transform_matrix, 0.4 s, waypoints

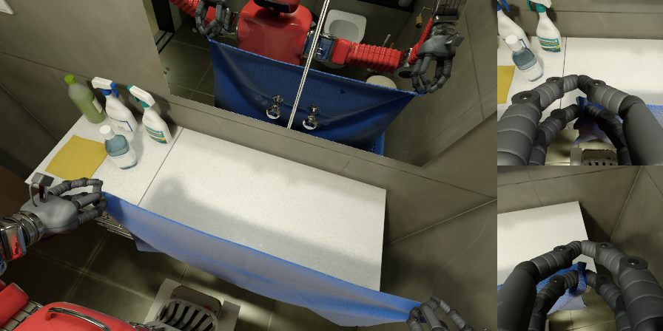R 376 -574 371, 74 -13 -66, -18 -98 0, 0, tips 18 -3 147, 18 6 148, -18 7 148, -18 -8 147. L 377 174 371, 76 0 -65, 0 -100 0, 0, tips 19 2 147, 18 -7 148, -18 -6 147, -18 11 147. Camera 257 -206 922, 48 11 -87, 32 -95 5
right matrix: 0.652 -0.178 0.737 0.376 -0.119 -0.984 -0.132 -0.574 0.749 -0.002 -0.663 0.371; gripper: 0.000; thumb: 0.018 -0.003 0.147; index: 0.018 0.006 0.148; middle: -0.018 0.007 0.148; ring: -0.018 -0.008 0.147
left matrix: 0.654 0.002 0.757 0.377 -0.001 -1.000 0.004 0.174 0.757 -0.004 -0.654 0.371; gripper: 0.000; thumb: 0.019 0.002 0.147; index: 0.018 -0.007 0.148; middle: -0.018 -0.006 0.147; ring: -0.018 0.011 0.147

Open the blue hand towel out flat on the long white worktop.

right matrix: 0.707 -0.180 0.684 0.434 -0.127 -0.984 -0.127 -0.575 0.696 0.003 -0.718 0.224; thumb: 0.018 0.022 0.131; index: 0.018 -0.032 0.121; middle: -0.018 -0.031 0.121; ring: -0.018 0.030 0.122
left matrix: 0.714 0.002 0.700 0.435 0.001 -1.000 0.002 0.176 0.700 -0.001 -0.714 0.225; thumb: 0.019 -0.024 0.130; index: 0.018 0.032 0.121; middle: -0.018 0.032 0.120; ring: -0.018 -0.028 0.122
